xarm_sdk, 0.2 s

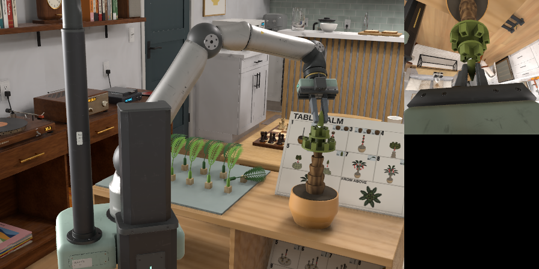R -22 -532 327, -62 16 -77, -24 -97 0, 17. Base. Camera -1272 202 686, 92 -28 -28, -28 -96 2
arm.set_servo_cartesian([-21.7, -532.1, 327.1, 180.0, 40.1, -14.0])
arm.set_gripper_position(130)
base.move(0.0, 0.0, 0.0)

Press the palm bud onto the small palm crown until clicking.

arm.set_servo_cartesian([-21.8, -532.2, 322.7, 180.0, 40.0, -14.0])
arm.set_gripper_position(0)
base.move(-0.1, 0.0, 0.0)
